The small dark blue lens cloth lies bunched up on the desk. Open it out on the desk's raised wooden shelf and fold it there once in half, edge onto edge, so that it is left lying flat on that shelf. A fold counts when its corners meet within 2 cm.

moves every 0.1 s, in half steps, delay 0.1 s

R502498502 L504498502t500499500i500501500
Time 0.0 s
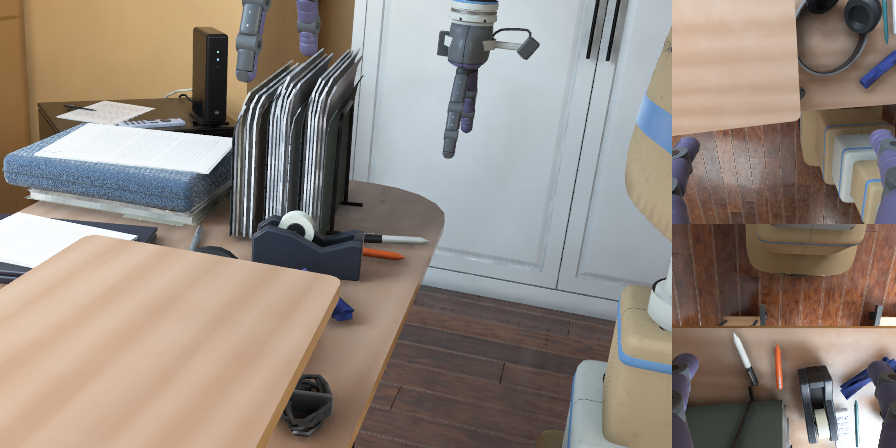C520 R547565528500600500470500404126t500426646i500574647e575478572 L491526433500600500530500595126t500575646i500426647e545460415

L516518516502506504500t500488500i500512500
L533546542507518509500i500512500e502510433
L545562559512526513500t500489500i500511500e499520424
L550568567514530514500t500493500i500511500
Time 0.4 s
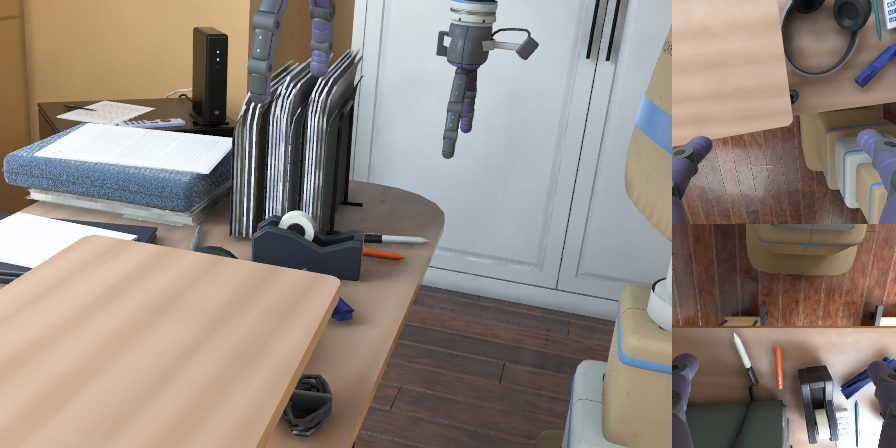C520 R547565528500600500470500404126t500426646i500574647e575478571 L497535440495600504540498592108t500562646i500438647e545462404

L548568569514530514500t500494500i500511500
L548568569514528512500t500495500i500511500
L548568567514528512500t500494500i500511500
L548570565514528512500t500493500i500511500
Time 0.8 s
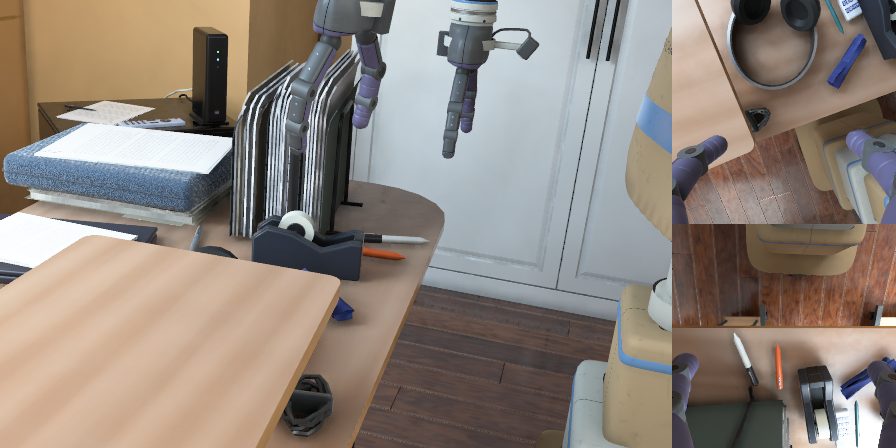C520 R547565528500600500470500404126t500426646i500574647e575478572 L506550454487598515558496581088t500555646i500451647e541469397

L550572567516530514500t500492500i500511500
L550572568516530514500t500492500i500511500
L548572567514530512500t500492500i500512500
L546572565514530512500t500492500i500512500
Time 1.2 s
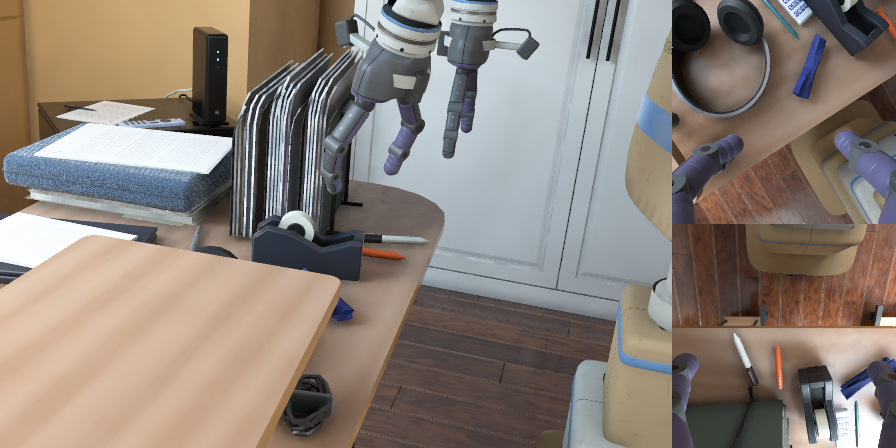C520 R547565528500600500470500404126t500426646i500574647e575478571 L515565469482594527575495566065t500545647i500464647e535477400

L548572565514530512500t500493500i500512500
L550574567514530514500t500489500i500513500
L548572565512530515500t500488500i500512500
L546572565512530515500t500488500i500506500
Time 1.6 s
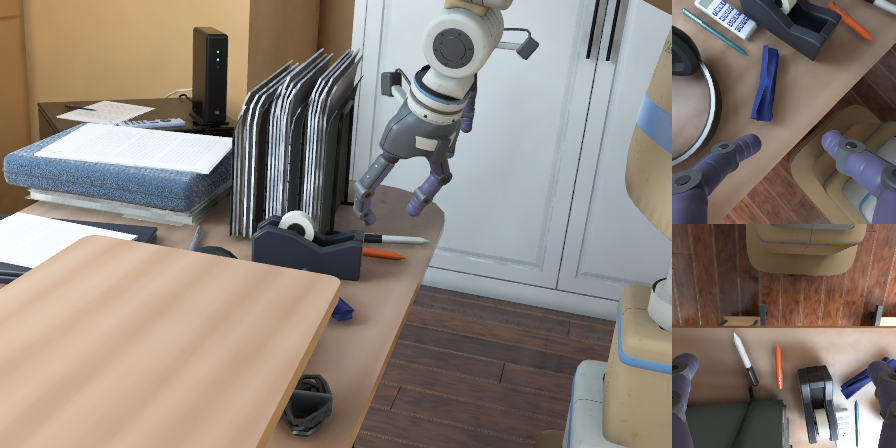C520 R547565528500600500470500404126t500426646i500574647e575478571 L524580483480590540587498549038t500533647i500478647e527488410

L536554548509522511500t500487499i500505499e480552539
L519526524t500493499e490530517
Lt500491497i500516494e496512500
Lt500495500i500501500
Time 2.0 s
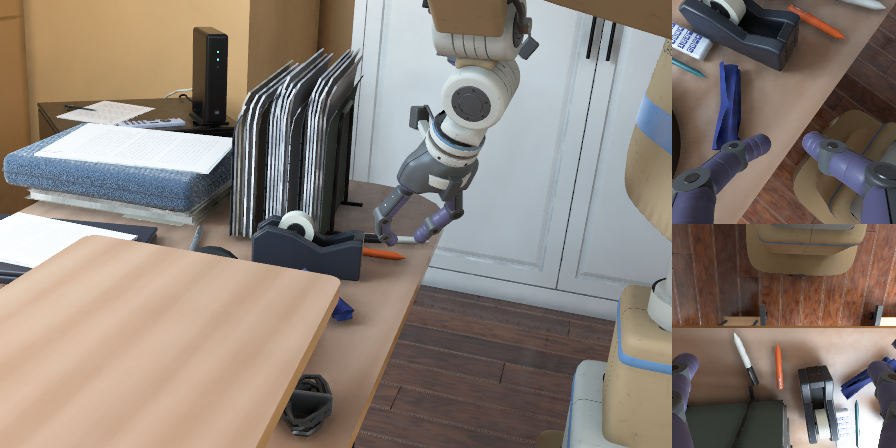C520 R547565528500600500470500404126t500426646i500574647e575477571 L529587489480587545592500540019t500521645i500485646e525495416

Lt500497501
L502498500t500499502
Lt500492497i500513495
L504496500t500499500i500499501
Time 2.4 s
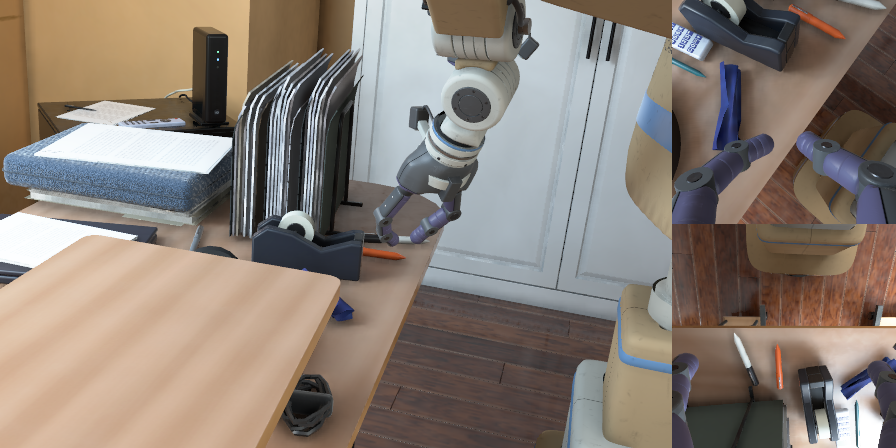C520 R547565528500600500470500404126t500426646i500574647e575477571 L529588489480587545592500540013t500516646i500487646e525496415

Li500497501
hold
L502496502
hold
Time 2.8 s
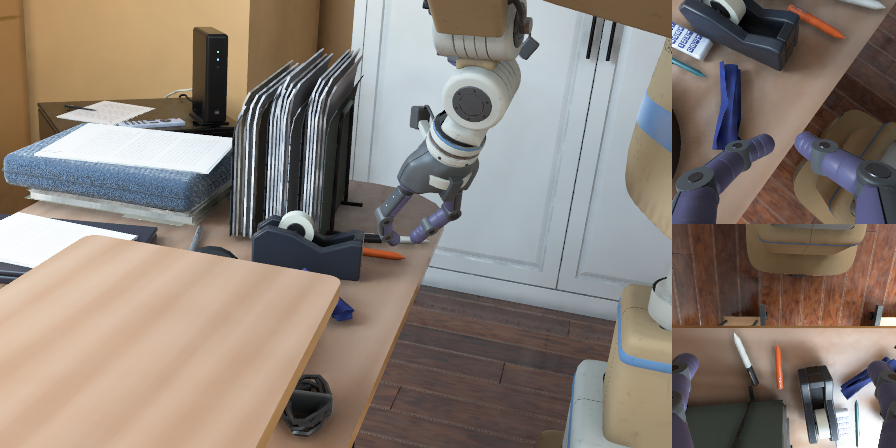C520 R547565528500600500470500404126t500426646i500574647e575477571 L529587489480587545592500540016t500517646i500484646e525495415

L496500500502500500500
L469516496503502496500
L442530489503502492500
L430536484505502489500
L430536484505500489500e500534470
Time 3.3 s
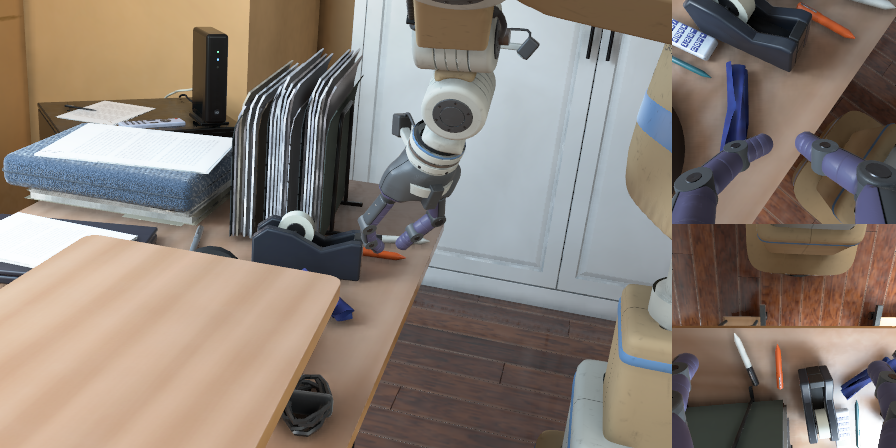C520 R547565528500600500470500404126t500426646i500574647e575477571 L521592488484587547592496539016t500517646i500484646e525502408

L444534487503500494500e499528490
L459534491503500496500
L473536493502500498500
L485532494
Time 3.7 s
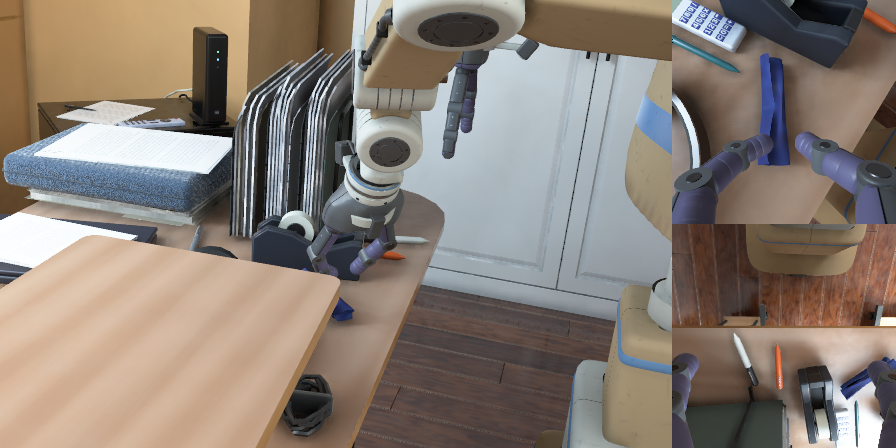C520 R547565528500600500470500404126t500426646i500574647e575478571 L509600485489586549592489539016t500517646i500484646e524508406

L496518498
L500504500
hold
hold
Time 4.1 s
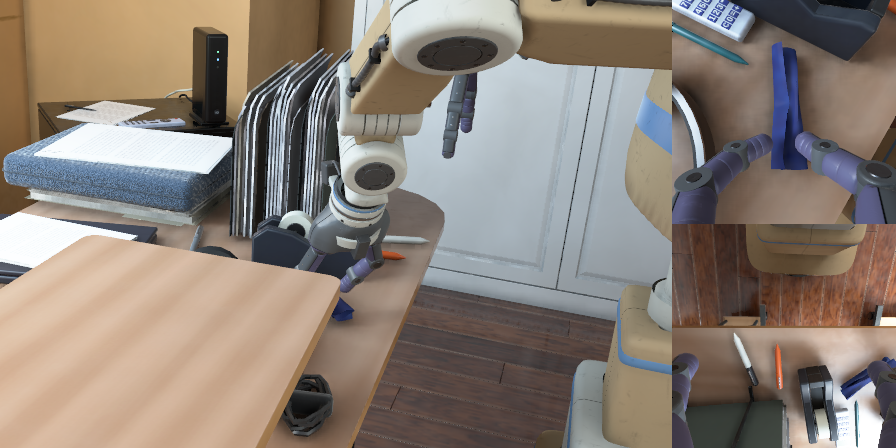C520 R547565528500600500470500404126t500426646i500574647e575478571 L508604485489586549592490539016t500517646i500484646e524510406

hold
hold
L502496502
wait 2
L502498502
L502508502
L502520502
L502526500
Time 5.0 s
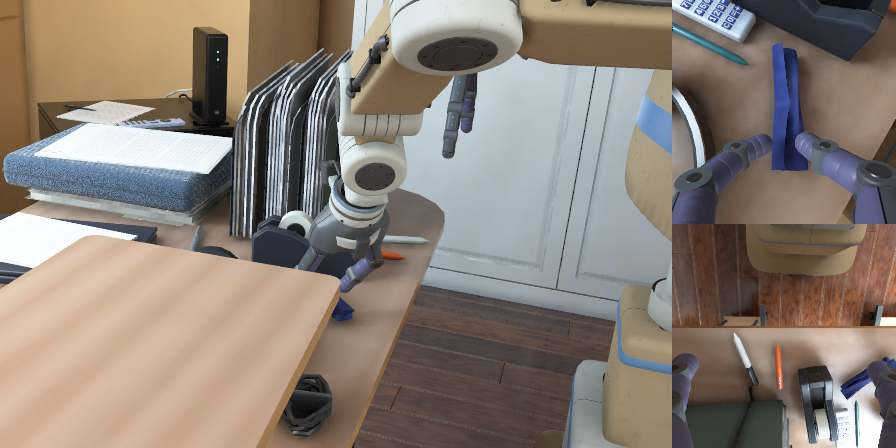C520 R547565528500600500470500404126t500426646i500574647e575478571 L508605485489586549592490539016t500517646i500484646e524511407

L502522500
L502514500
hold
L504498502
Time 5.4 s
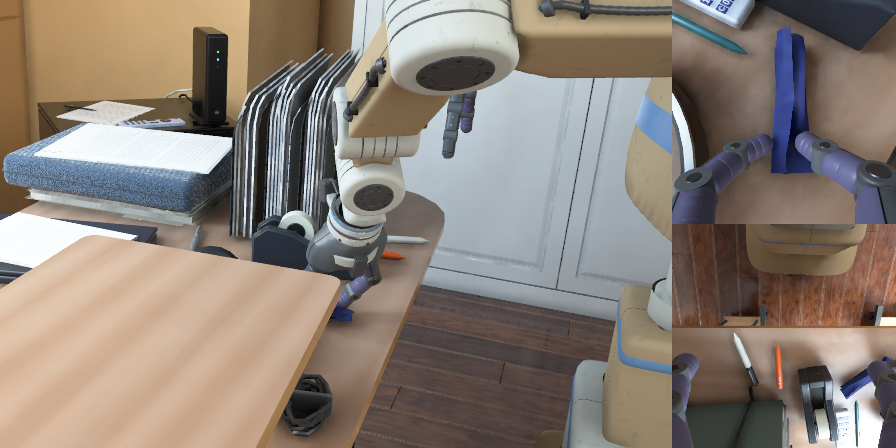C520 R547565528500600500470500404126t500426646i500574647e575478571 L508610485489586549592490539016t500517646i500484646e524514407

hold
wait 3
Lt500496500i500504500
L504496502t500497499i500503499
Li500503499
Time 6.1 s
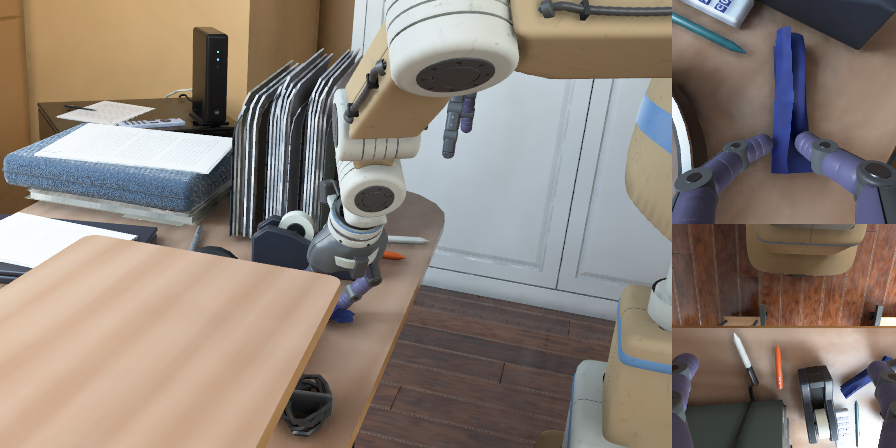C520 R547565528500600500470500404126t500426646i500574647e575478571 L508610485489586549592490539013t500515646i500485647e524514407

L504496502t500498499i500503499
hold
hold
L502494502
L502490502
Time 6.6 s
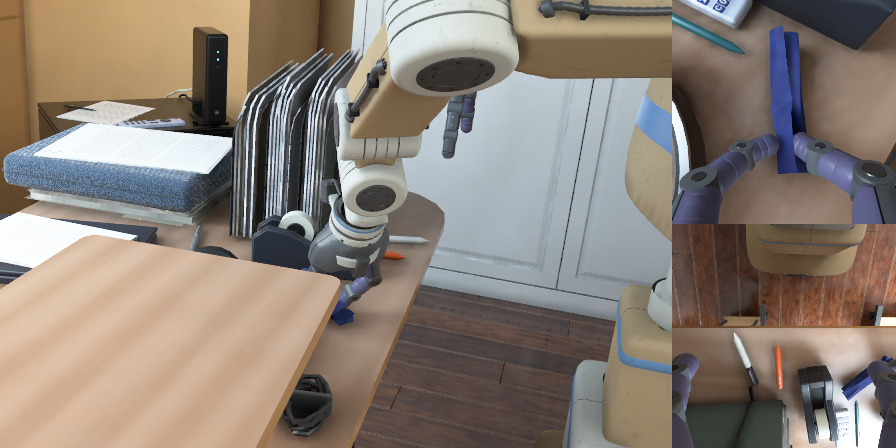C520 R547565528500600500470500404126t500426646i500574647e575478571 L508609485489586549592490539007t500512645i500489645e524514407

L502488500
L502488500
L502490502
L502494502
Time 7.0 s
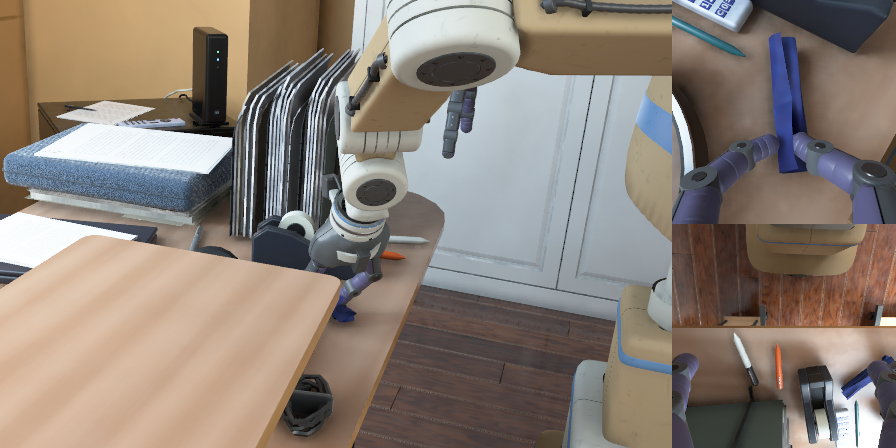C520 R547565528500600500470500404126t500426646i500574647e575478571 L508608485489586549592490539007t500512645i500489645e524512407

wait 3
Lt500502501i500498501
Lt500500501i500501500
Lt500497501i500503501
hold
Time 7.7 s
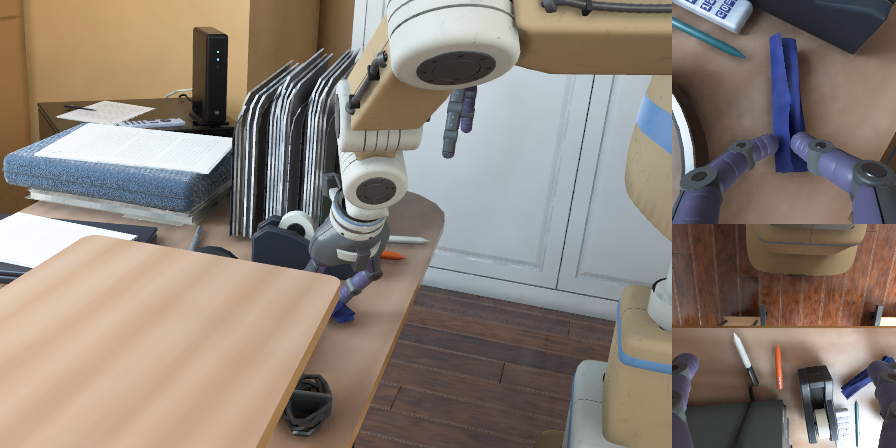C520 R547565528500600500470500404126t500426646i500574647e575478571 L508608485489586549592490539007t500512646i500489646e524512407

Lt500495500i500503501
Lt500495500i500504500
Lt500495500i500505500
Lt500495500i500505500
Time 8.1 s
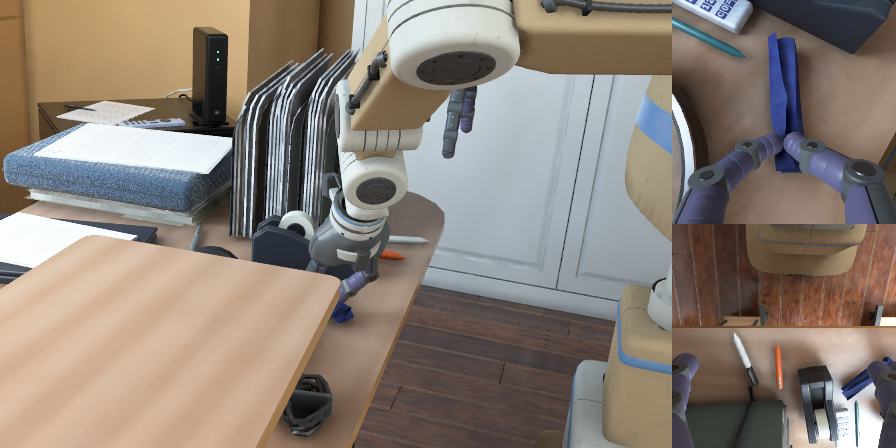C520 R547565528500600500470500404126t500426646i500574647e575478571 L508608485489586549592490539000t500507647i500492647e524512407

Lt500494499i500507499
Lt500493499i500508499
Lt500495498i500507497
Lt500494497i500508496
Lt500493497i500509496
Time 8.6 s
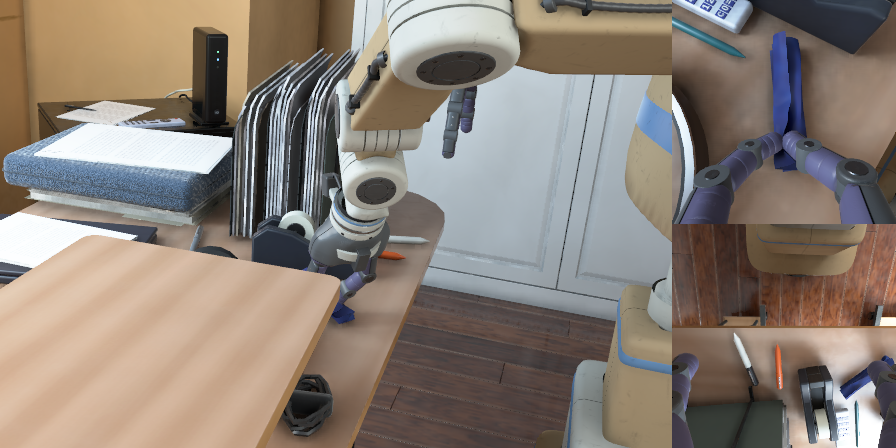C520 R547565528500600500470500404126t500426646i500574647e575478571 L508608485489586549592490539000t500507648i500492649e524512407

hold
hold
hold
hold
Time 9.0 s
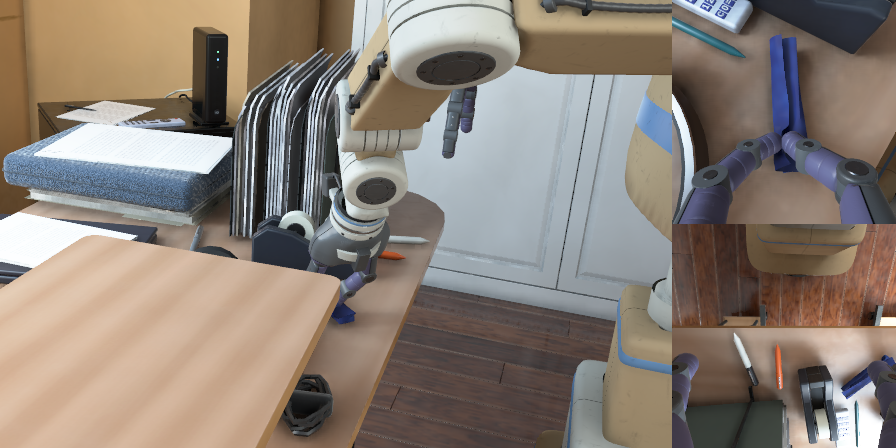C520 R547565528500600500470500404126t500426646i500574647e575478571 L508608485489586549592490539000t500506648i500491649e524512407

hold
hold
hold
hold
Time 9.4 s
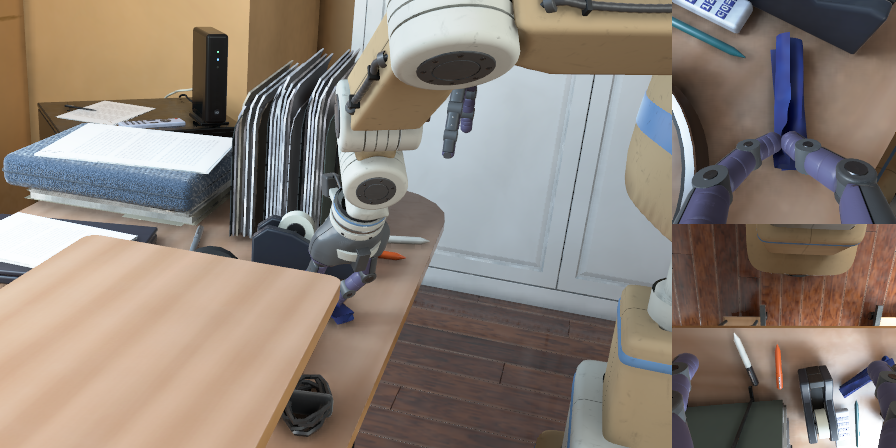C520 R547565528500600500470500404126t500426646i500574647e575478571 L508608485489586549592490539000t500506648i500491649e524512407

hold
hold
hold
hold
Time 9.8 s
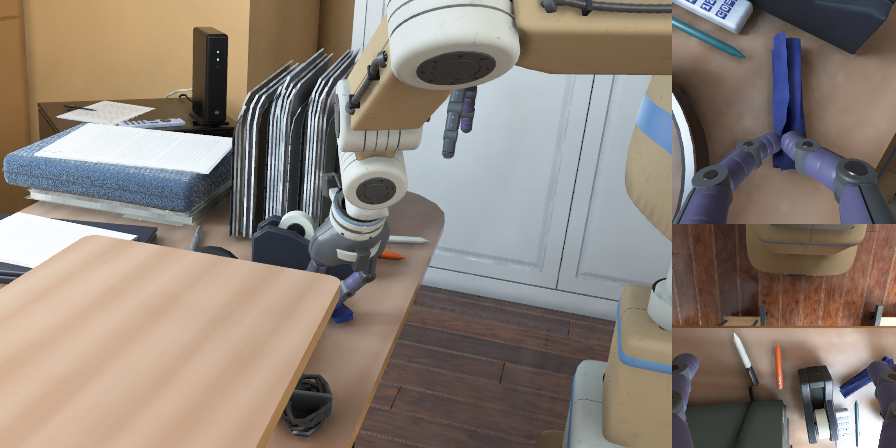C520 R547565528500600500470500404126t500426646i500574647e575478571 L508608485489586549592490539000t500505647i500491649e524512407

hold
hold
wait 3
L502478500
L502458500
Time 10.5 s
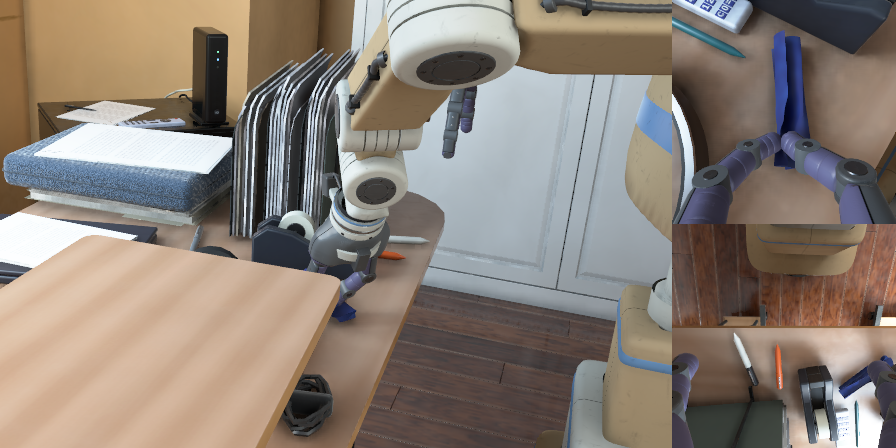C520 R547565528500600500470500404126t500426646i500574647e575478571 L508607485489586549592490539000t500505647i500491649e524511406

L502448502
L502444500500498500500
L502438498498490502500
L500430498496480502500
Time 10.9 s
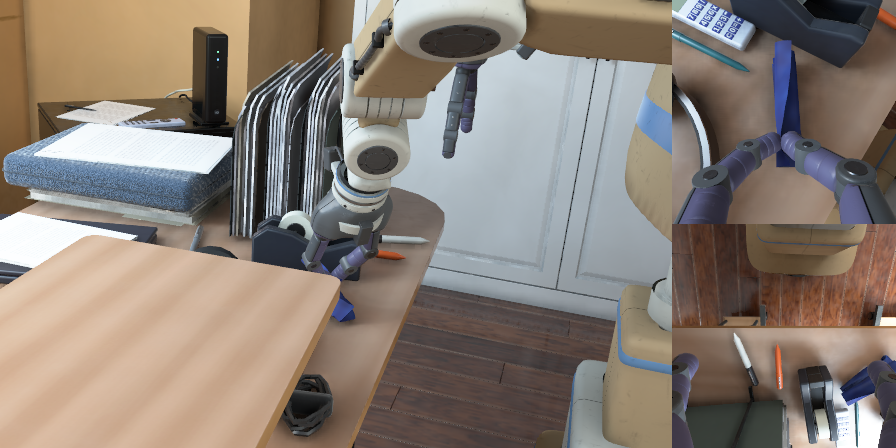C520 R547565528500600500470500404126t500426646i500574647e575478571 L508597485488586549591490540000t500506648i500491649e525504404

L500422496497472504500e508442503
L497418494497468504500e511434511
L495422491495466505500e512440515
L492430487495466505500e512446517
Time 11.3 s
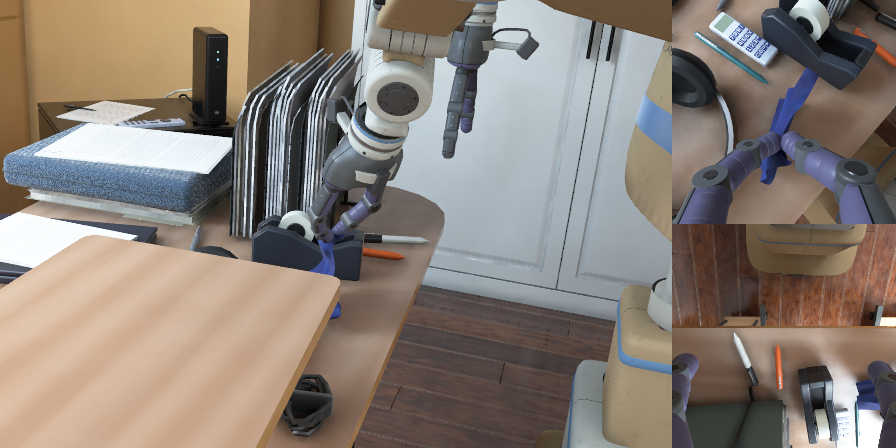C520 R547565528500600500470500404126t500426646i500574647e575478571 L507581483476587544581493558000t500506648i500491649e527491405

L490440481495464507500
L487446477495464507500
L485458474497466504500
L482466470496464502500
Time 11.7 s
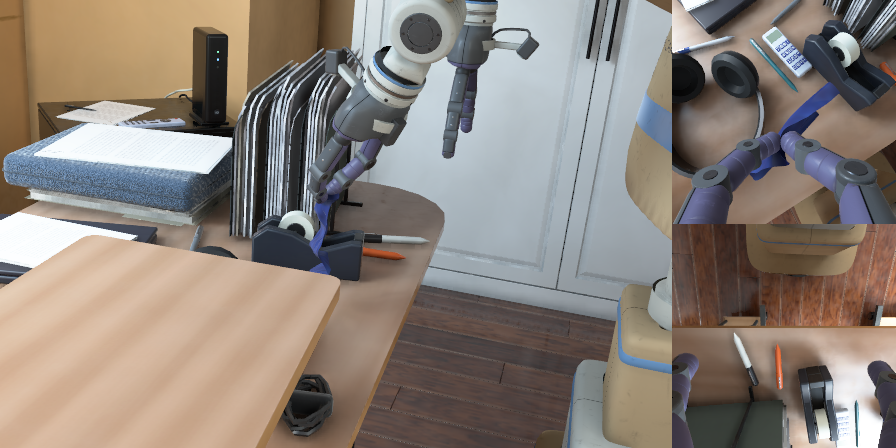C520 R547565528500600500470500404126t500426646i500574647e575477571 L504569478462587533564499577000t500506648i500491649e530482407

L477478462496464502500
L475486459498464500500
L474492453500464500500
L474496453500464500500
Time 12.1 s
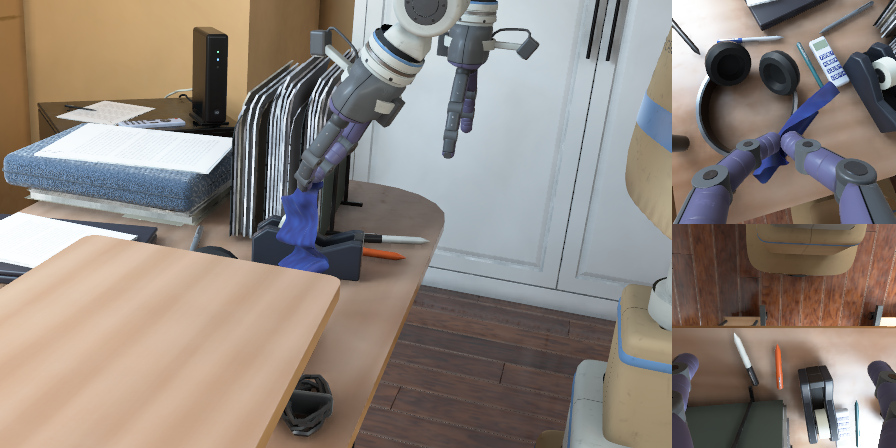C520 R547565528500600500470500404126t500426646i500574647e575477571 L498565470455587521542500591000t500506648i500491649e532479407

L474498453498464500500
L474498453498464500500
L474498453498464502500e502494504
L475496457500466502500
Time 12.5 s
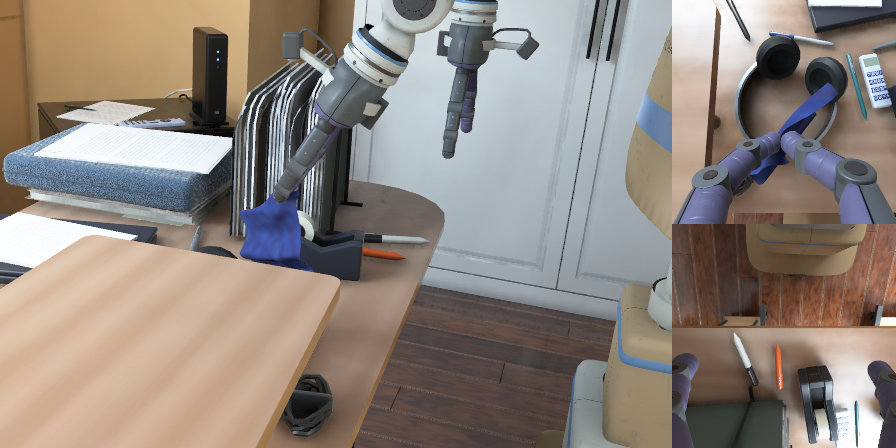C520 R547565528500600500470500404126t500426646i500574647e575478571 L492565459451587508517500599000t500506648i500491649e532479407

L485496474500480500500
L497496490
hold
L504496502498500502500
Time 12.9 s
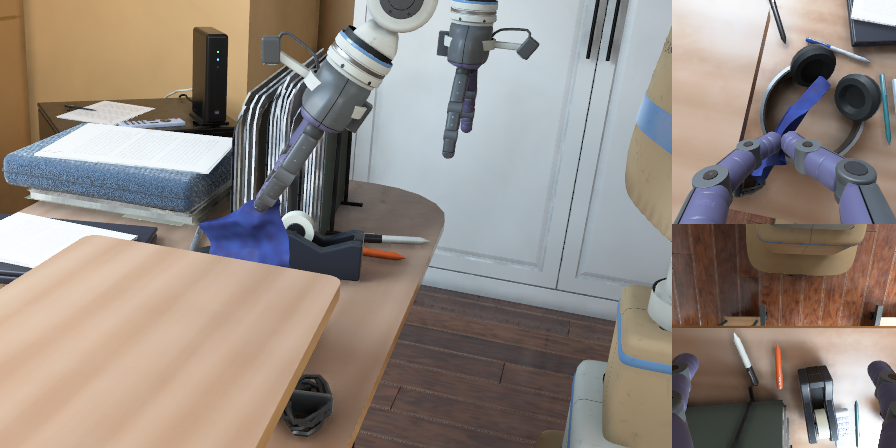C520 R547565528500600500470500404126t500426646i500574647e575478571 L489565454451587503505500600000t500505647i500491649e532479406

hold
L502498502
hold
hold
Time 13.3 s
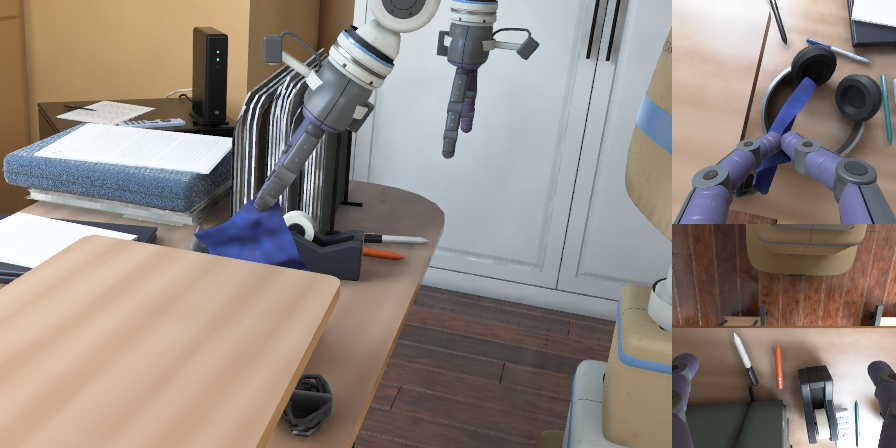C520 R547565528500600500470500404126t500426646i500574647e575478571 L489565454450586502504500600000t500506648i500491649e532479407

hold
hold
hold
hold
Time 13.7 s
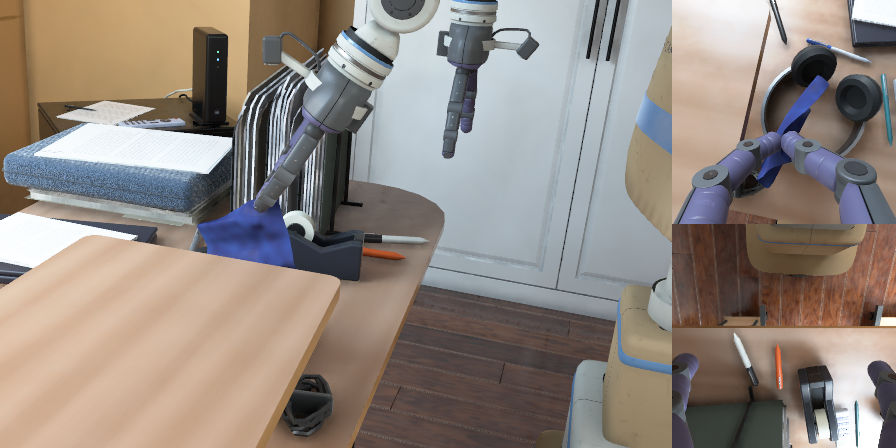C520 R547565528500600500470500404126t500426646i500574647e575478571 L489565454450586502505500600000t500506648i500491649e532479407

hold
hold
hold
hold
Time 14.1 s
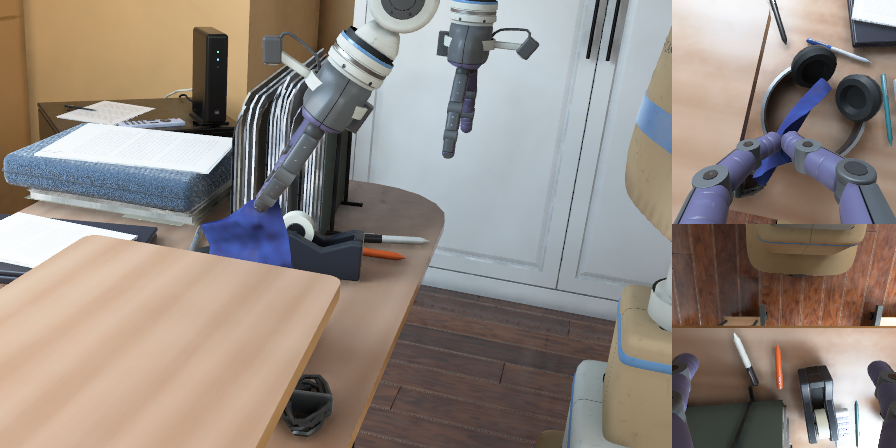C520 R547565528500600500470500404126t500426646i500574647e575478571 L489565454450586502505500600000t500506648i500491649e532479407

hold
hold
hold
L502496498500498500500
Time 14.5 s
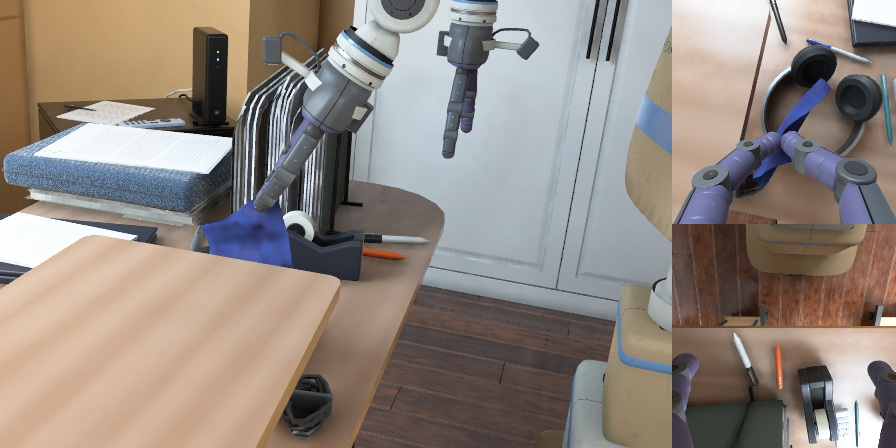C520 R547565528500600500470500404126t500426646i500574647e575478571 L489565454450586502505500600000t500506648i500491649e532479407

L500500486500484500500
L497504472500472500500
L495508462500476500500
L497510458500484500500
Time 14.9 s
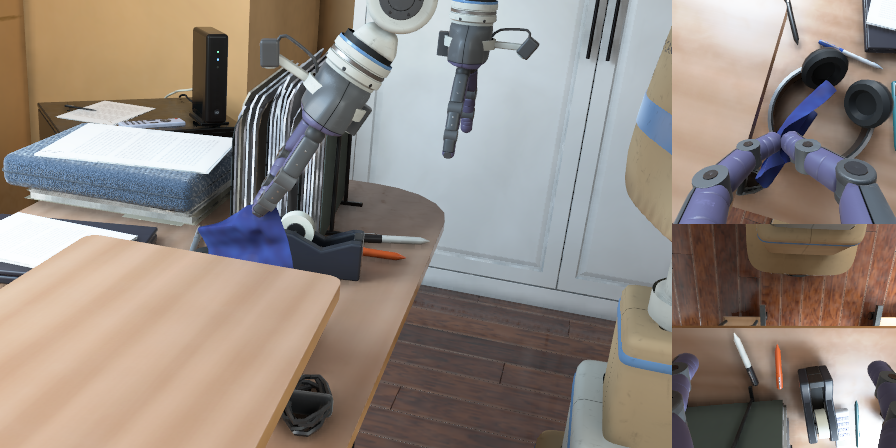C520 R547565528500600500470500404126t500426646i500574647e575478571 L488566450450587496492500600000t500506648i500491649e532479407

L497514456
L497516456
L497516456500502500500
L499512458500506500500
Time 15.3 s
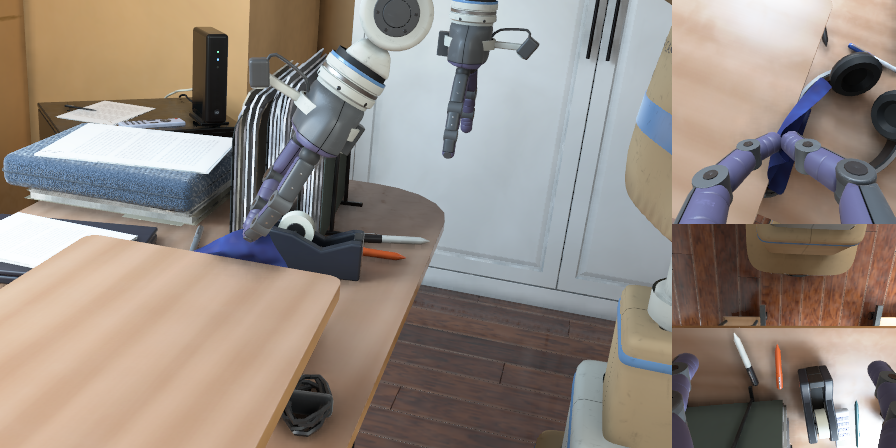C520 R547565528500600500470500404126t500426646i500574647e575478571 L487570440451587494487500599000t500506648i500491649e532483399

L503510457500510500500
L505508457500512500500e515532438
L509504459498514500500
L511500460498514502500
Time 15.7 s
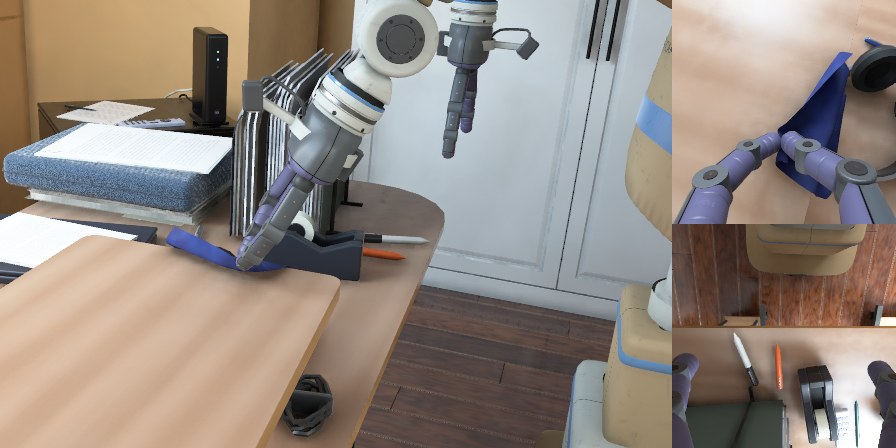C520 R547565528500600500470500404126t500426646i500574647e575478572 L487573431451587497495500600000t500506648i500491649e536488386

L514498462500516502500e529528440
L516498462500516500500e533538436
L516498462500516500500
L514498464500514500500
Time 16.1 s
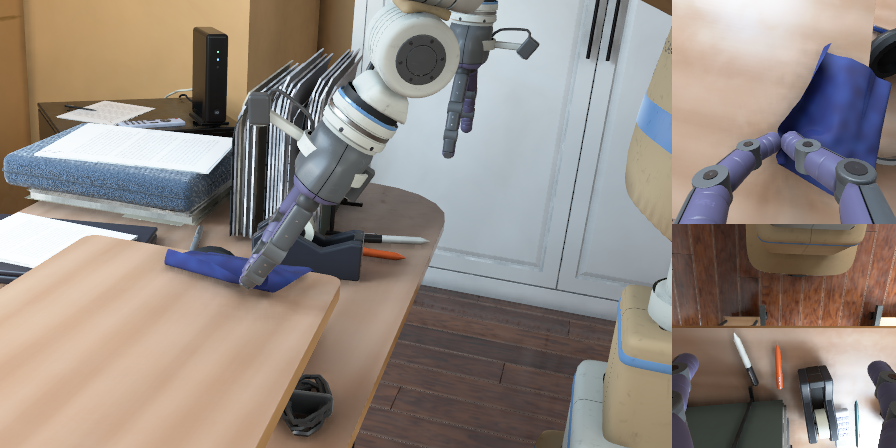C520 R547565528500600500470500404126t500426646i500574647e575478572 L489573423450587503506500600000t500506648i500491649e543494373

L510498479500508500500
hold
hold
hold
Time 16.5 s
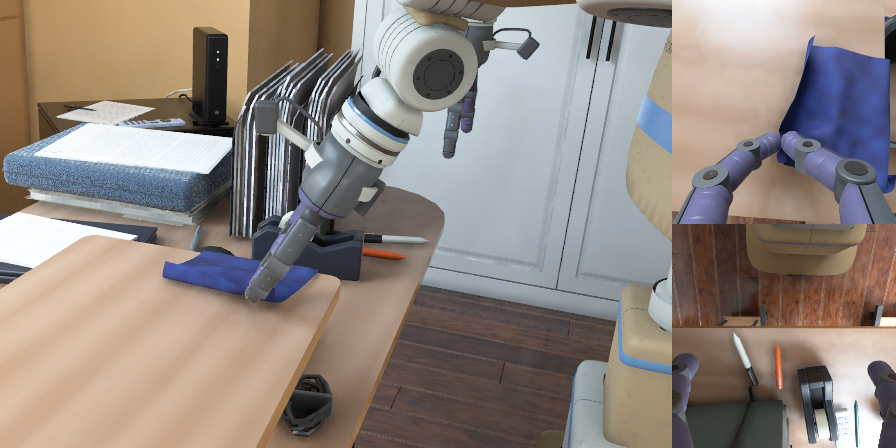C520 R547565528500600500470500404126t500426646i500574647e575478572 L491573419450587506511500599000t500506648i500491649e547496369

hold
hold
L504496500
L502496498t500498498i500506497
Lt500506499i500498498
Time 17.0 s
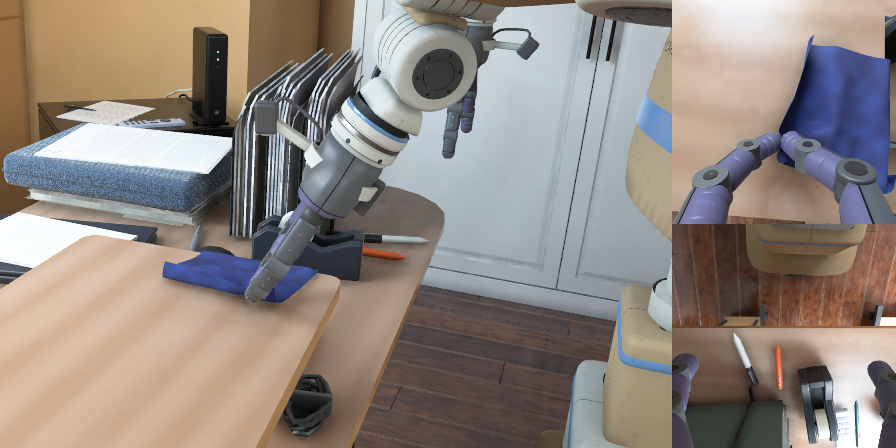C520 R547565528500600500470500404126t500426646i500574647e575478572 L491573419450587506511500599000t500506648i500491649e547496369

L502496500t500511499i500493498
L504494502t500511499i500491498
L504488503i500493500
L503476510t500502500
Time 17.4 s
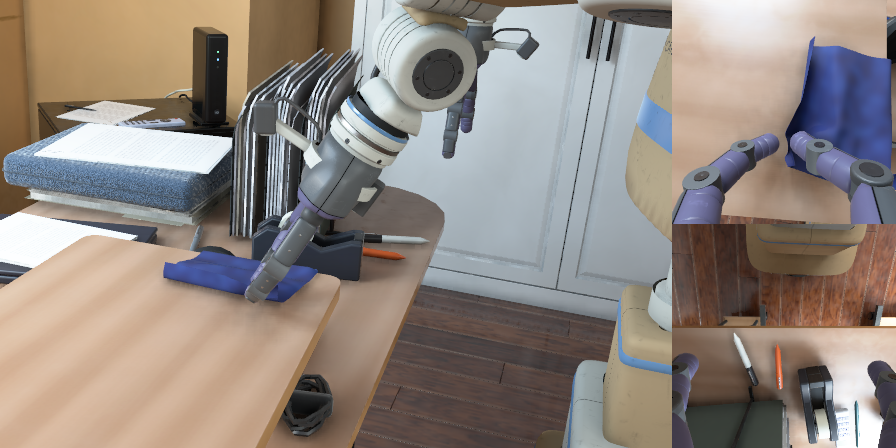C520 R547565528500600500470500404126t500426646i500574647e575478572 L491573418450587506511500599014t500516646i500486646e547496369

L502466516500502500500
L497470529500514500500
L493482541498526500500
L490490548498532500500
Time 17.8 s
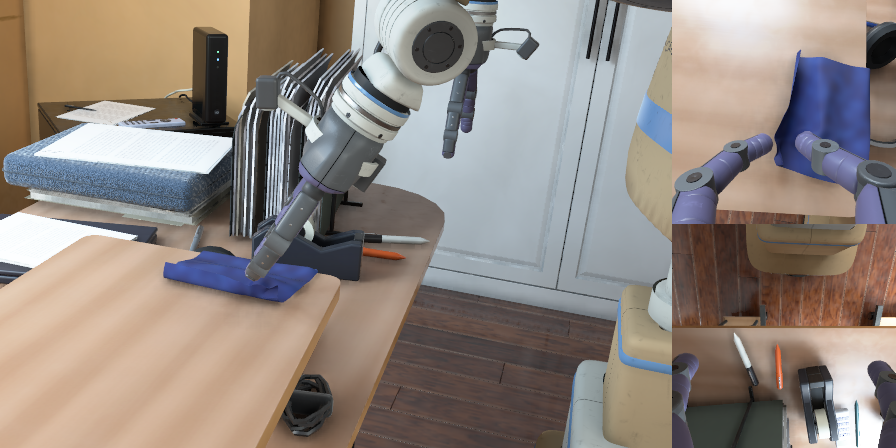C520 R547565528500600500470500404126t500426646i500574647e575478572 L490568423451587509518500598017t500517646i500484647e546494371

L489494546500530500500
L496494531502520500500
hold
L502496502
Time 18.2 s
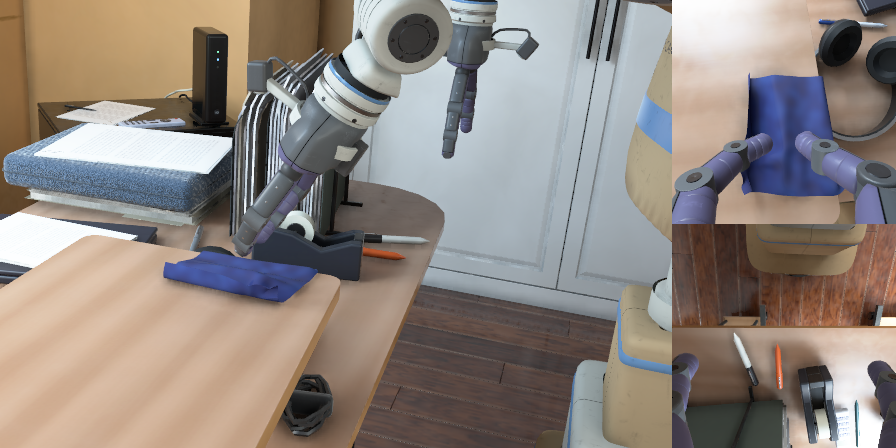C520 R547565528500600500470500404126t500426646i500574647e575478572 L488567431453587517535500594017t500517646i500484647e544493372

hold
L502500502
L497512506
L491526511
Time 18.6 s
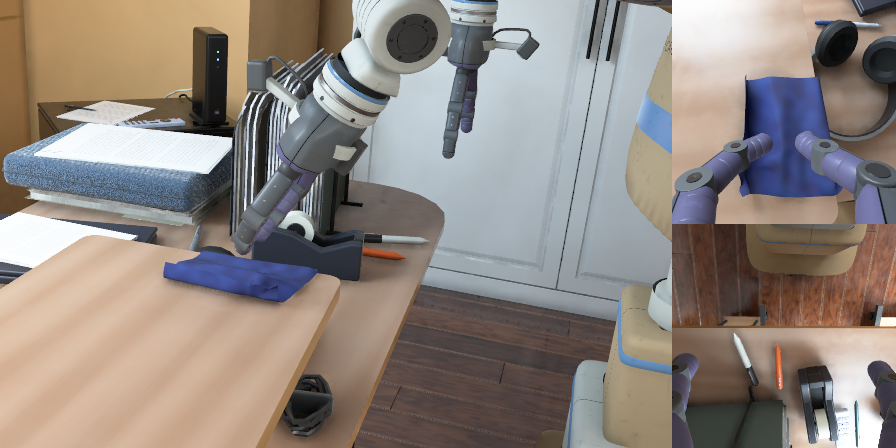C520 R547565528500600500470500404126t500426646i500574647e575478572 L488568431453587518535500594017t500517646i500484647e544494373

L491528511
L497524508
L500520504
L502516502
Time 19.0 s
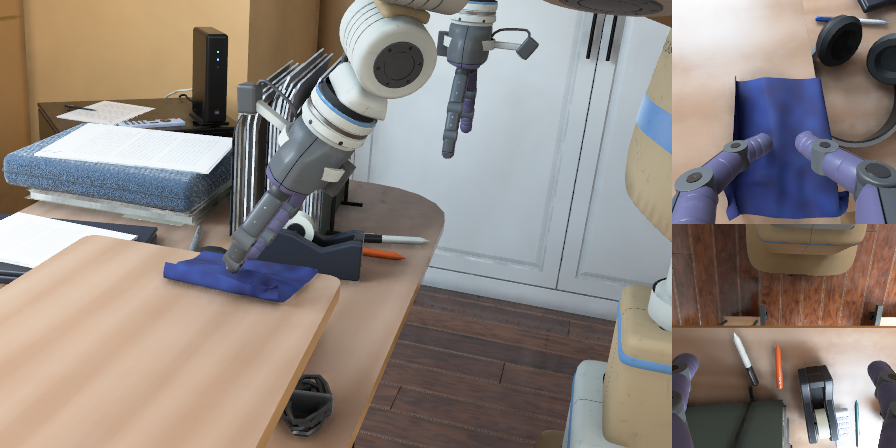C520 R547565528500600500470500404126t500426646i500574647e575478572 L486574433454587517535500594017t500517646i500484647e541496375

L504508500
L504506500
hold
Lt500501500
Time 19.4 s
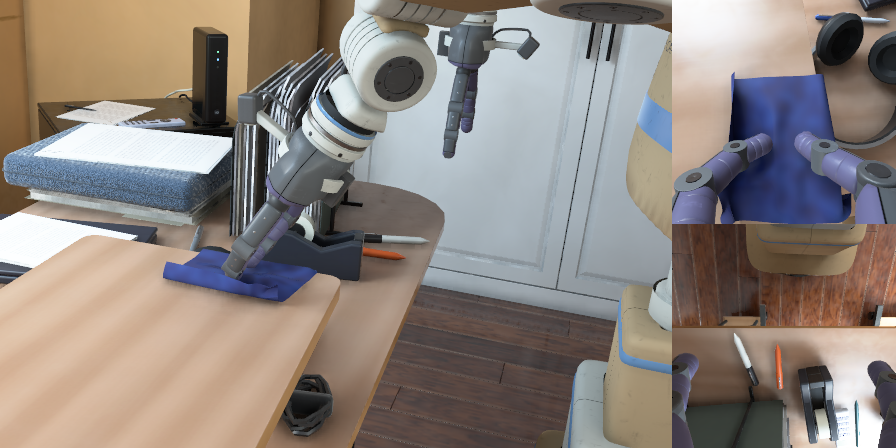C520 R547565528500600500470500404126t500426646i500574647e575478571 L486575433453586518535500594016t500517646i500484646e541497374

L504504498
L501504490
L496502480
L492502469
L490502465498500500500
